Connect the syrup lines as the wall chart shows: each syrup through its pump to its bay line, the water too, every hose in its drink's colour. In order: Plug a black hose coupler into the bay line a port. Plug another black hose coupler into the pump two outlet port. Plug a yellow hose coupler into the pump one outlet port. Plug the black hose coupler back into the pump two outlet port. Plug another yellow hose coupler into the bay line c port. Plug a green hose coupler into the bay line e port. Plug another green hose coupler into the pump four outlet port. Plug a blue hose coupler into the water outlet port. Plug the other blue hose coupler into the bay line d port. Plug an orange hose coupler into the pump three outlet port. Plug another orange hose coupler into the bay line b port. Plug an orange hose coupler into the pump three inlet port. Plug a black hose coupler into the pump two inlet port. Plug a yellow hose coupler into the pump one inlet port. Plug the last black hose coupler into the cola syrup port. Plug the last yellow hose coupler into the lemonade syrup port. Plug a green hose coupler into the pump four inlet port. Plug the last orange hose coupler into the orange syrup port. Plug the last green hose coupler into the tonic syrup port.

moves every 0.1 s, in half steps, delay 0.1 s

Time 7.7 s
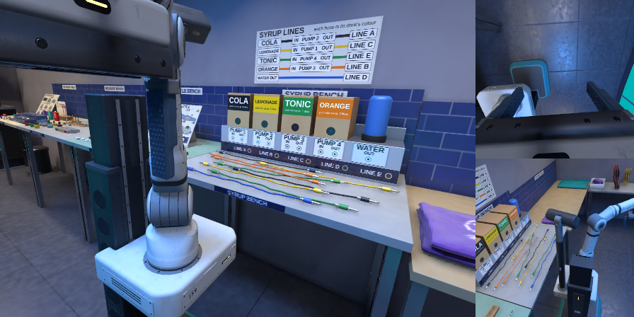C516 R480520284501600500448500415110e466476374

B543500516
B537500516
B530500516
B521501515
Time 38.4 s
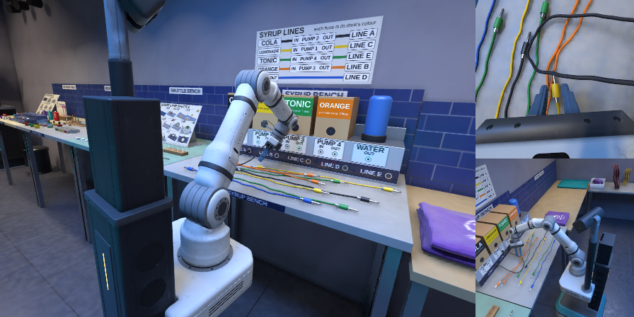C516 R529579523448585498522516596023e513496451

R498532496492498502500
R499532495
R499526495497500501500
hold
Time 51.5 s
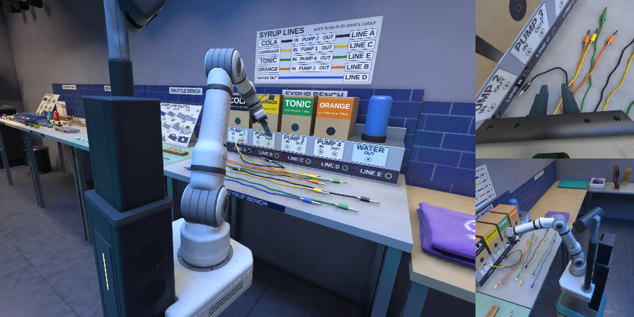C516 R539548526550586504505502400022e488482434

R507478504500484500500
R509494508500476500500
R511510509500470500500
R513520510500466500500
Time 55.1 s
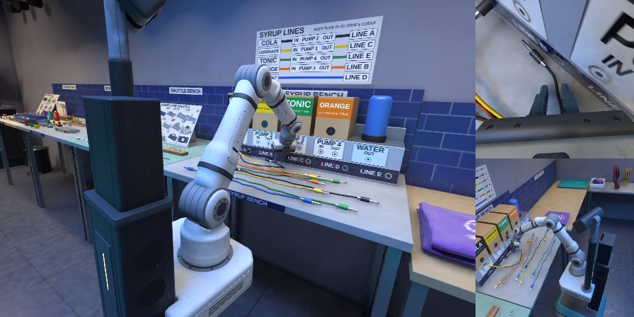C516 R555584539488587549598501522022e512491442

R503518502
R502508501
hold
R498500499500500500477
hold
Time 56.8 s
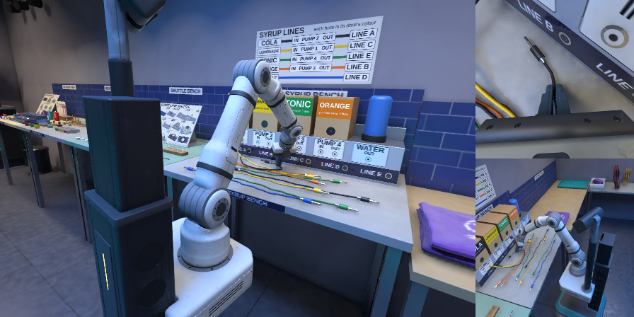C516 R552585528489586549598501521004e509486435

R494510478500500500519
hold
hold
R500500500
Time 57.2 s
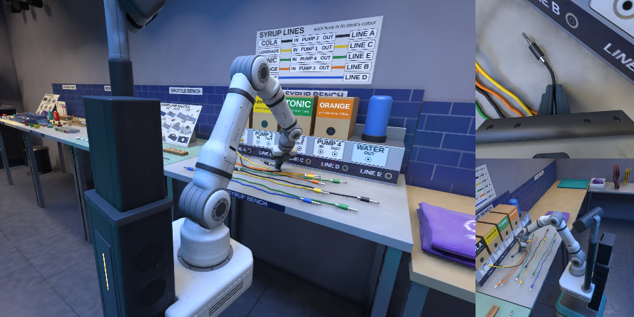C516 R551587523489586549598501521011e508486434

hold
hold
R500498500
R500488500
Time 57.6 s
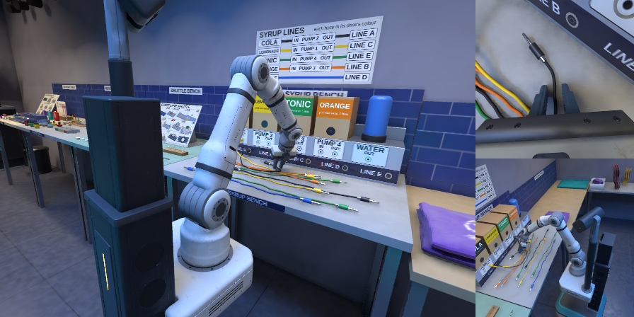C516 R551587523489586549598501521023e508486434

R499476502
R495464509
R492460518
R486468531
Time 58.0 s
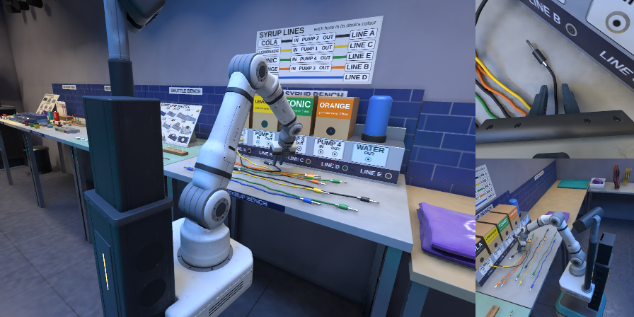C516 R550580525489586549598501521023e506484432

R482480538
R486490536
R489496526
hold
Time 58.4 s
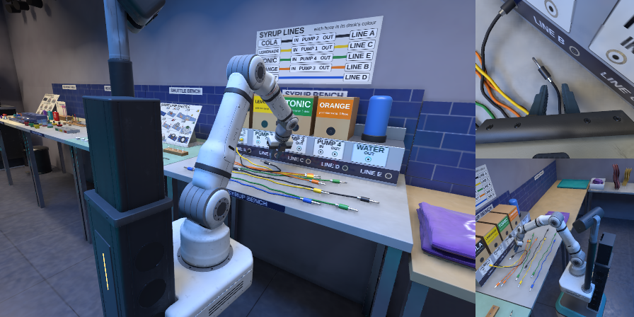C516 R547577532489586549598501522023e505485435

R498500503
R500498500500500500500
hold
hold
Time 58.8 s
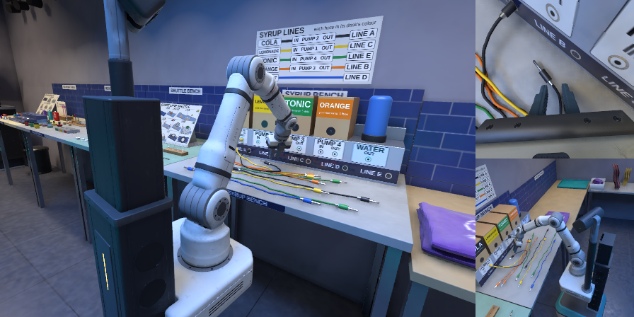C516 R547577533489586549598501521023e505485436

R497500501500494500500
R495500504500488500500
R492500509500484500500
R488500512500478500500
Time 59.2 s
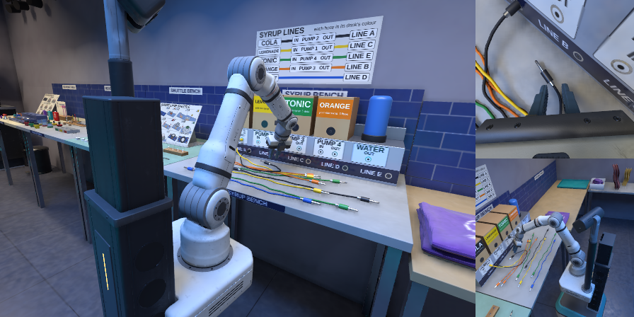C516 R546577534485586548596501529023e506486437

R486500512500472500500
R486500515500468500500
R484500516500466500500
R484500516500468500500
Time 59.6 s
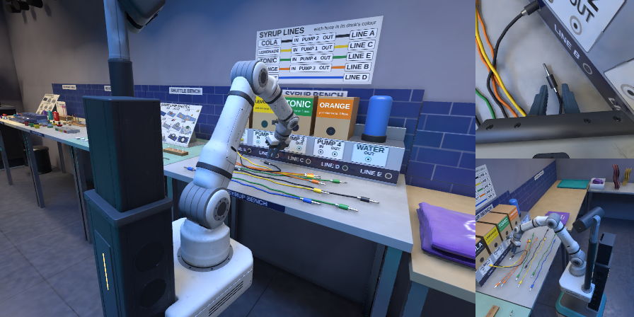C516 R543577537475587543587501549023e509489441

R486500512500472500500
R489500510500476500500
R493500508500482500500
R494500506500488500500
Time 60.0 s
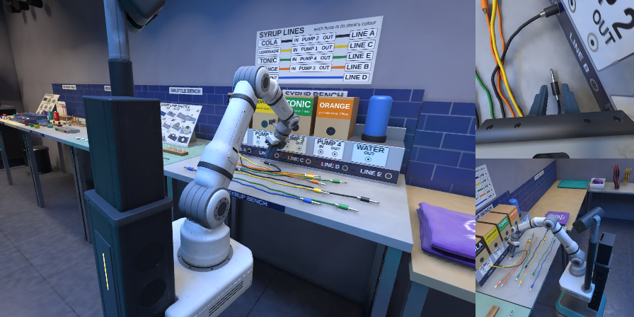C516 R540577539468587538577500564023e511492445

R496498502500494500500
hold
hold
hold
R500510500500496500500
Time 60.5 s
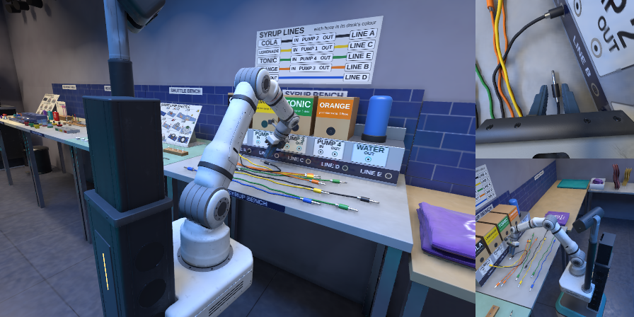C516 R540577540467587537575500566023e511492446

R499522502502492501500
R499532502502490501500
R497538501500492500500
R497534501500494500500
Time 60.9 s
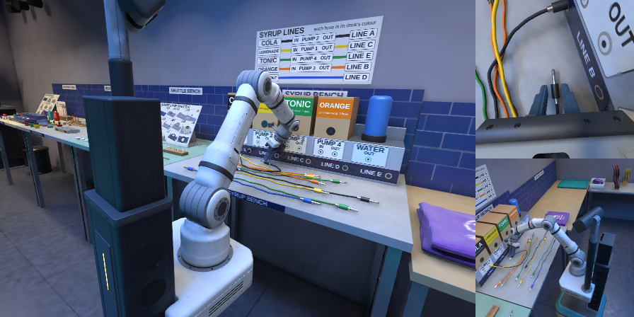C516 R540583540464586536571500571023e513495448

R499524502
R500512500
hold
hold
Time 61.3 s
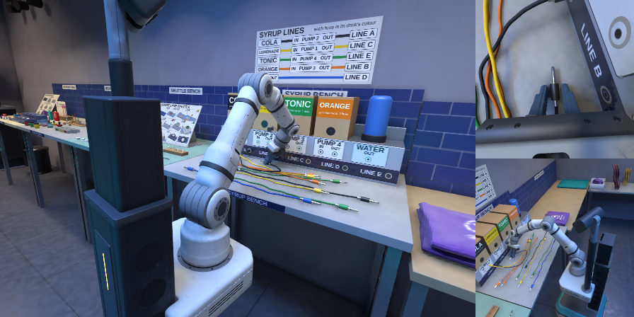C516 R539587540463586535570500572023e514496450

R501500498500500500477
hold
hold
hold
hold
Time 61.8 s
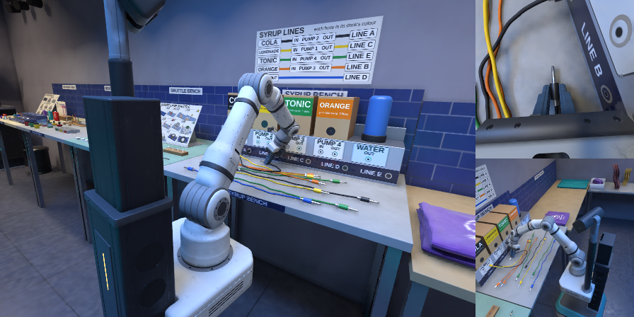C516 R540587540463586535570500572014e514496450

hold
hold
R497482501500502500500
R497466501501506498500
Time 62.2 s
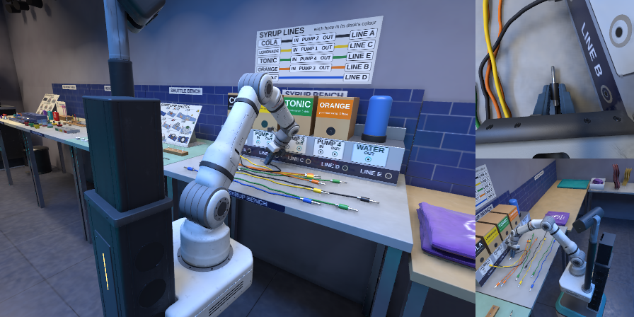C516 R540586540463586535570501571014e514495449

R497456501501514498500
R496460502500524500500
R494466506500532500500
R494470506500536500500
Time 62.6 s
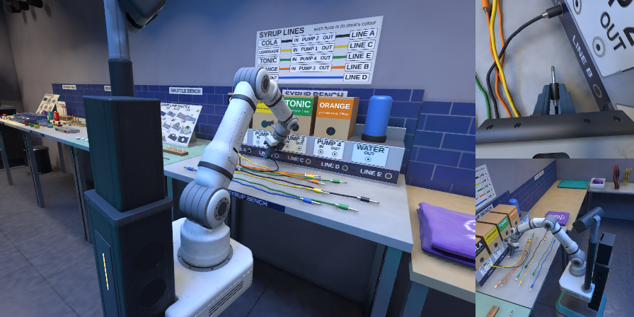C516 R539578541469586540579500562014e511492446

R494476506500538500500
R494478506500538500500
R494482503500536500500
R494484503500536500500
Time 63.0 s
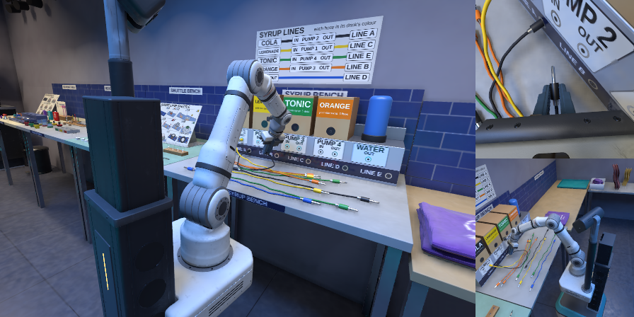C516 R538573542483586547594500535014e504487440

R495484504500538500500
R495484504500538500500
R495482504500536500500
R495484504500536500500
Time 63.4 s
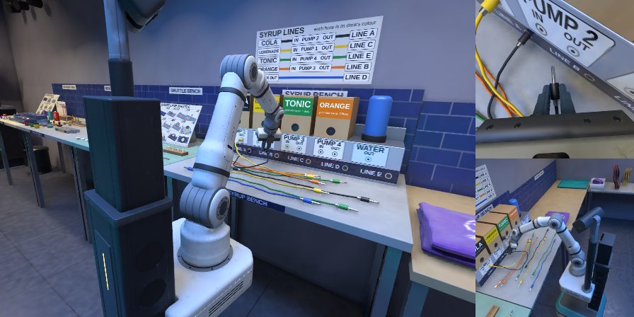C516 R537570543494586550599500511014e500485437

R495484504500538500500
R495484504500538500500
R497482505500538500500
R498482503500538500500
